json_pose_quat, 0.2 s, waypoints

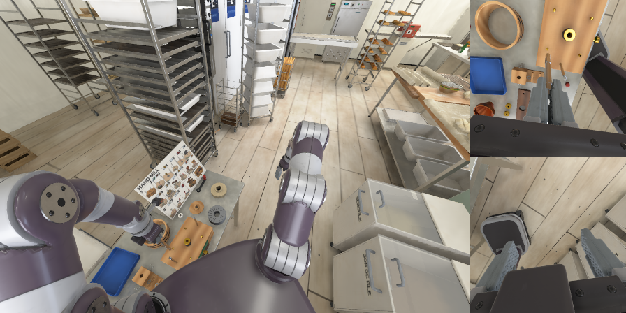R 398 -504 257, 0 0 -100, 0 -100 0, 94. L 302 176 317, 0 1 -100, -71 -70 -1, 9. Base. Camera 16 -33 974, 63 -26 -73, -39 -92 0
{"right": {"position": [0.398, -0.504, 0.257], "rotation": [0.000, -1.000, 0.000, 0.001], "gripper": 0.094}, "left": {"position": [0.302, 0.176, 0.317], "rotation": [0.006, -0.922, 0.387, 0.003], "gripper": 0.009}, "base": [0.000, 0.000, 0.000]}

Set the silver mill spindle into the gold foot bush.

{"right": {"position": [0.398, -0.504, 0.256]}, "left": {"position": [0.311, 0.123, 0.329], "rotation": [-0.001, -0.922, 0.387, -0.001], "gripper": 0.000}}
